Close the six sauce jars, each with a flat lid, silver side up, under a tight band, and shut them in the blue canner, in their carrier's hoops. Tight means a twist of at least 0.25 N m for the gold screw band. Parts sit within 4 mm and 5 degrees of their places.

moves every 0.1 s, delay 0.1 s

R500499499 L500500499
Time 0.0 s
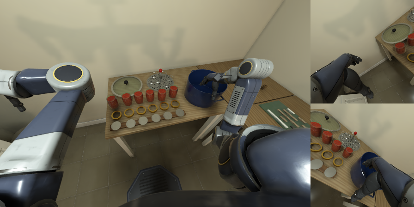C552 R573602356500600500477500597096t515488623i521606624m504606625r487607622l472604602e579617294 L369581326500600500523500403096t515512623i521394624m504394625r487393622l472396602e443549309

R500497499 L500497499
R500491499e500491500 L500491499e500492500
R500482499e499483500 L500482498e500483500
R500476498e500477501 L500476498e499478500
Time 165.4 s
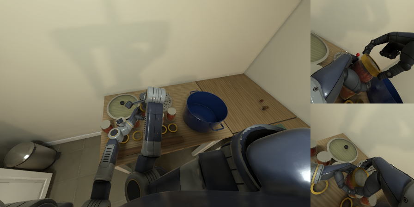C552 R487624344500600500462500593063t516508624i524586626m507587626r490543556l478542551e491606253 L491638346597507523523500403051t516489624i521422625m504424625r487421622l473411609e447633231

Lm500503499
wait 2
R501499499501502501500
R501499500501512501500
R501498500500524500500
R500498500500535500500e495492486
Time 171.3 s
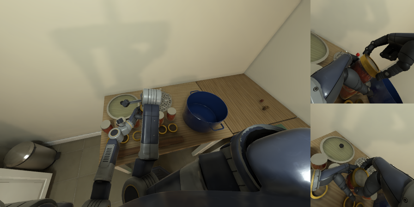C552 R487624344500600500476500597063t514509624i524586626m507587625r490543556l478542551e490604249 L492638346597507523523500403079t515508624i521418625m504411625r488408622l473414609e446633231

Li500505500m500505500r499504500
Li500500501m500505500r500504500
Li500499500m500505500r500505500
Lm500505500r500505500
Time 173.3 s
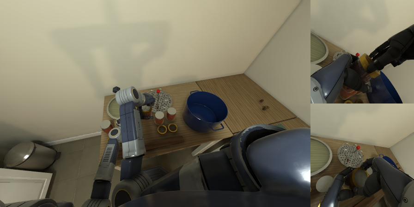C552 R486624345500600500552501586062t516508624i524585626m507586625r490543556l478542551e486597248 L492638346597507523523500403060t515499626i521424625m504426625r487425622l472414609e447633231

Lt500502500i500498500m500498500r500498500
Lt500503500i500497500m500496500r500497500l500497500
Lt500502500i500496500m500495500r500496500l500497499
Lt499505499i500482500m500483500r500483499l500492497
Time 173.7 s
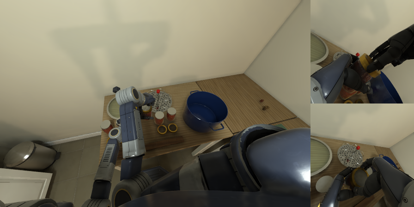C552 R486624345500600500551500586063t516508624i524585626m507587625r490543556l478542551e486597248 L492638346597507523523500403068t516504625i521421625m504423625r487422622l472411609e446633231

Lt499507498i500476500m500475501r500471499l499487494
Lt500507498i500482499m500477500r500478499l500487494
Lt500504499i500491499m500486500
Li500497499r500497500
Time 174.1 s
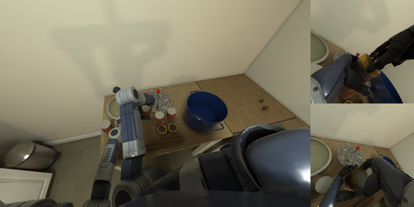C552 R487624345500600500551500586063t516508624i524586626m507587625r490543556l478542551e486597248 L492638346597507523523500403096t515511623i521398625m504397626r487396621l472399604e447633231

Lm500498500
R501498499500499500500 L501499499
R501498499500491500500
R500498498500480500500
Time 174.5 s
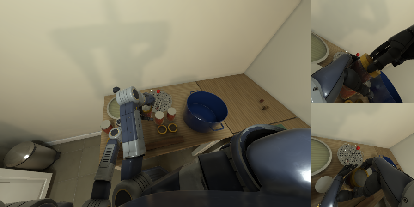C552 R487624345500600500549500587063t516508624i524586626m507587625r490543556l478542551e486597248 L492638346597507523523500403096t515512623i522394624m504394626r487393622l472397603e447633231

R501498498500468500500e507509495
R502498498500461500500t501536493i498484499m499482496
R502497498500463500500
R502497499501470500500
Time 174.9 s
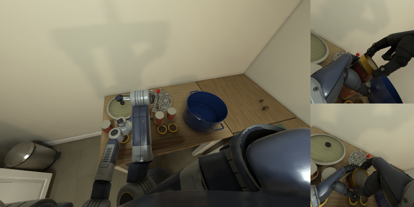C552 R486624345500600500502500600063t516508624i524586626m506587625r490543556l478542551e488600246 L492638346597507523523500403096t515512623i522394624m504394626r487393622l472397603e446633231

R501498499501480501500
R501499499500490501500
R501499499500496500500
R501498499
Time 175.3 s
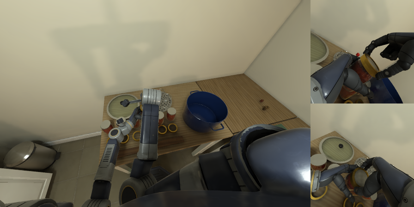C552 R487624345500600500476500597063t516509624i524586626m505587625r490543556l478542551e489602249 L492638346597507523523500403096t515512623i522394624m504394626r487393622l472397603e446633231

R501498499500500500500
hold
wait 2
Lt500496501i499505501m500505499r500505500l500504502
L500499498
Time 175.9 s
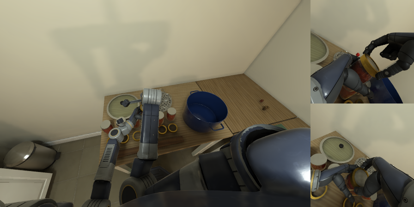C552 R487624345500600500476500597063t516509624i524586626m505587625r490543556l478542551e489602249 L492638346597507523523500403096t515512623i522394624m504394626r487393622l472397603e446633231

Lt500493501i500506501m500505500r500505500l500505502
Lt500493500i500506500m500506500r500505500l500505502
Li500505500m500506500r500505500l499505502
Lt500495500i500505500m500506500r500505500
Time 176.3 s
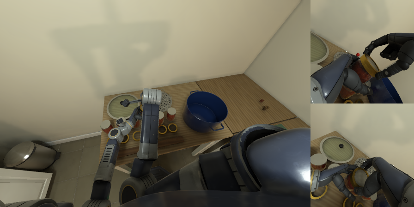C552 R487624345500600500476500597063t516508624i524586626m505587625r490543556l478542551e489602249 L492638346597507523523500403088t515504624i521402626m504400625r487400622l473406607e447633231

Lt500494500i500505500m500506500r500505500l499499500
Lt500494500i500505500m500506500r500505500
Lt500494500i500505500m500505500r500505500
Lt500494500i500505500m500505500r500505500
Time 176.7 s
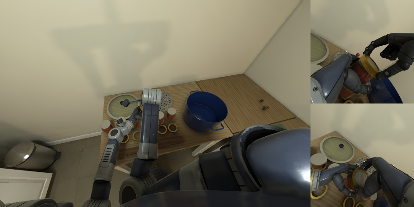C552 R487624345500600500476500597063t516508624i524586626m505587625r490543556l478542551e489602249 L492638346597507523523500403074t515497624i521409625m504409625r487407622l472408608e447633231

Rt500536493m501482496 Lt500494500i500505500m500505500r500505500
Lt500495500i500505500m500505500r500505500
Lt500495500i500505500m500505500r500505500
Lt500495500i500505500m500505500r500505500
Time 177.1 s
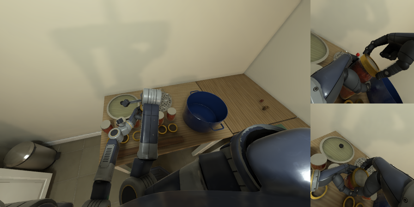C552 R487624345500600500476500597063t514509624i524586626m506587625r490543556l478542551e489602249 L492638346597507523523500403061t515490624i521415625m504415625r487413621l472407608e447633231

Lt500501500i501500500m500505500r500505500
Li500499500m500505500r500501500
Rt503536493 Lt500497500i500502500m500499500
R500498499500502500500 Lt500490500i500505500m500499500
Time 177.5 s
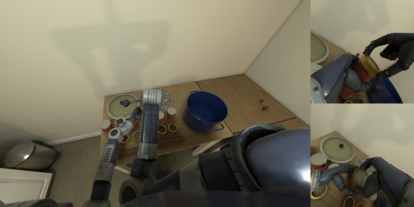C552 R487624345500600500476500597063t514509624i524586626m506587625r490543556l478542551e489602249 L491638346597507523523500403057t515490624i521416625m504419625r487417622l472407608e447633231

R500498499500512500500e500500496 Lt501485499i500507500m500501500r500501500l500501500
R500498499500524500500 Li500507500m500503500
R501499499500536500500 Li499508500m500504500r500502500l500503501
R500498499500544500500t504535493e496495501 Lm500504499l500504501
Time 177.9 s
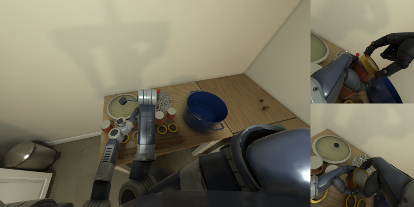C552 R486624345500600500495500600062t514509624i524586626m507587625r490543556l478542551e489601247 L492638346597507523523500403053t515486624i521418625m504419625r487416622l472409608e446633231

R500498499500548500500e497498513 Lr500503500
R501499500500548500500 Lt500488499l500501500
R501499500500543500500
R501498500500535500500
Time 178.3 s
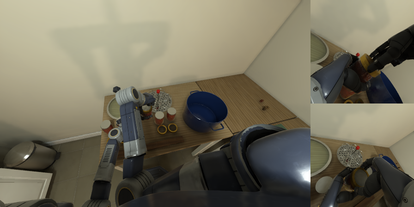C552 R486624345500600500560500580063t514509624i524586626m507587625r490543556l478542551e486598250 L492638346597507523523500403053t515487624i521419625m504420625r487418622l472412609e447633231

R501497499500520500500
Rt505535493m499481496
R501498498
hold
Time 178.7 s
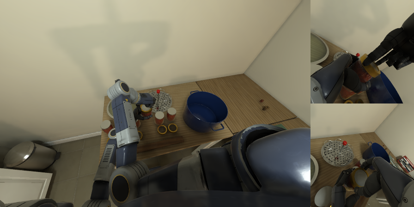C552 R487624345500600500583499556063t515509624i524586626m506587625r490543556l478542551e483594255 L492638346597507523523500403053t515487624i521419625m504420625r487418622l472411609e447633231

Lt501485498i500508499r501503500l500501500
Lt502478497i500512499m500505500l500502501
Lt502477496m500505499r500504500
Lt502477496i500513499m500506499
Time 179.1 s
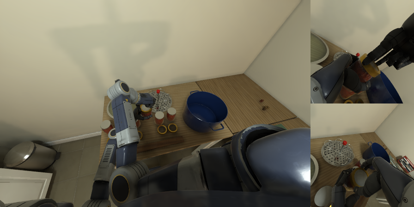C552 R487624345500600500582500557063t516509624i524586626m506587625r490543556l478542551e483594256 L491638346597507523523500403051t515486624i521419625m504420625r488418622l472411609e447633231

Ll500501500
Rt501535493
hold
R501499499t500527496i499487499m500486498
Rt500509500i500496500m500495500
Rt500499500i500501500m500501500
R501499498t500498500i500502500m500502500
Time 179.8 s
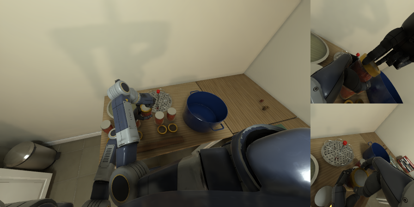C552 R487624345500600500582500557063t516508624i524586626m506587625r490543556l478542551e483594256 L492638346597507523523500403050t516485624i521420625m504421625r487418622l472411609e447633231

Rt500497500i500503500m500503500
Rt500497500i500504500m500504500
Rt500488500i500512500m500511500r500498503l501498502
Rt499489500i500510500m500509500r500497504l500499502
